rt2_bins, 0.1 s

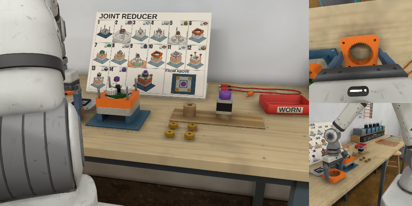R 451 202 25, 0 0 -100, 0 100 0, 97. Base. Camera -222 -220 334, 91 21 -35, 22 -97 -1

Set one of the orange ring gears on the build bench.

0 128 128 127 128 128 128 40 128 128 128
